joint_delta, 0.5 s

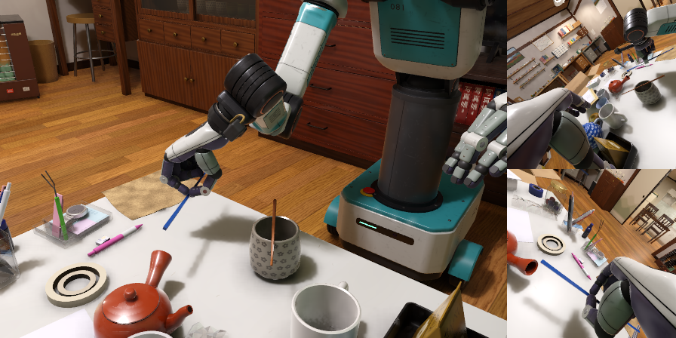R joints 57 5 -25 98 -23 -113 75, 671 -156 455, 6 3 -100, 44 -90 0, 0, tips 18 40 104, 20 53 102, 7 33 73, -8 29 66, -17 31 58. L joints 38 25 19 132 56 -94 -14, 570 250 593, 25 -15 -96, -81 50 -29, 93, tips 15 10 122, 21 -103 119, 4 -105 123, -13 -106 119, -28 -102 98. Torso joints 7. Camera 1083 308 817, -70 -56 -45, -63 78 1

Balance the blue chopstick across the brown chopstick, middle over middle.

R498528474562565520414501t501505497i501497499m500500500r499500499l501500501 L501500500500500500501500
